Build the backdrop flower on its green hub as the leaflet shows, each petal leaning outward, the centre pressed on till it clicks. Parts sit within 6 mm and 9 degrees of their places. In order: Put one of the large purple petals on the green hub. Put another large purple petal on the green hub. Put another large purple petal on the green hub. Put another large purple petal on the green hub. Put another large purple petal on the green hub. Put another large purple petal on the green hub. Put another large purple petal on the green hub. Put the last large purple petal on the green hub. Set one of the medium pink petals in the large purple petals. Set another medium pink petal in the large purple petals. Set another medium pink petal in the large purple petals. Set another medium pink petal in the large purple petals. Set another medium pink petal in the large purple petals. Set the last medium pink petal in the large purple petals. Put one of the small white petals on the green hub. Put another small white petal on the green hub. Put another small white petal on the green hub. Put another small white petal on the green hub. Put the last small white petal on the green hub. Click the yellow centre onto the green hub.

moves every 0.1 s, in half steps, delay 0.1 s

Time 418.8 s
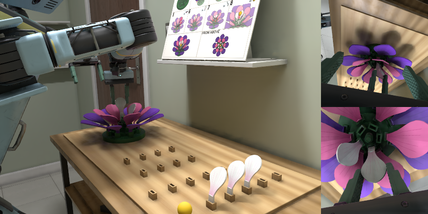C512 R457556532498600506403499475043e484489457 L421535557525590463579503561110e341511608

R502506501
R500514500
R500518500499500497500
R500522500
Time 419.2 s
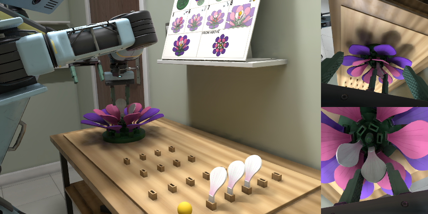C512 R457557532498600506403499475043e485490457 L421535557525590463579502561110e341511608

R499524502498500499500
R499516502
R500504500
hold
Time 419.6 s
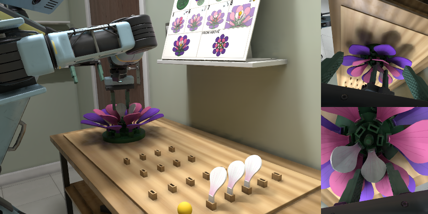C512 R457561532499600504403500475043e484492458 L421535557525590463579502561110e341511608

hold
R500500500500500500515
R500500500500500500512
hold
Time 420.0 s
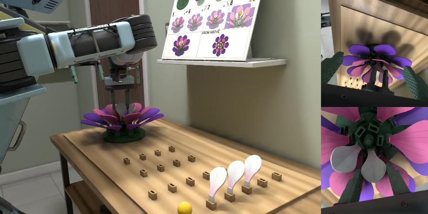C512 R457561532499600505403500475051e484492458 L421535557525590463579502561110e341511608

hold
R500498500
R500484500
R500468500
R500456500e495472496
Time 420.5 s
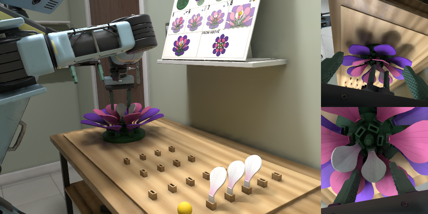C512 R457560532499600504403500475055e484491458 L421535557525590463579502561110e341511608

R503452499
R508464488500504500500
R520480475500508500500
R538496451498514499500
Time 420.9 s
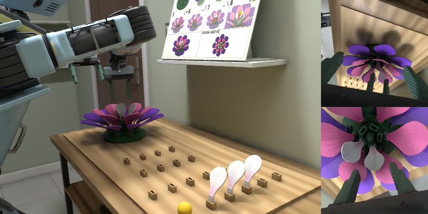C512 R458551531499600505403500476055e484486456 L421535557525590463579502561110e341512608

R553498430500520500500e527490425
R567500412500524500500e530490403
R575500400498528499500e528498389
R576502396497530501500e521504385
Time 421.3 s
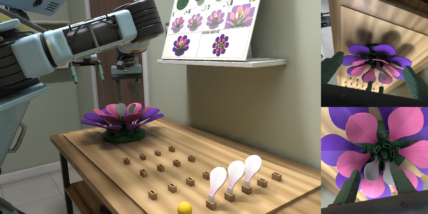C512 R469550516500600505401500490055e490484440 L421535557525590463579502561110e341512608

R578502396497530501500e512506386
R579498394500530500500e503508388
R576500396498530499500e496510392
R579500394498530499500e488514396
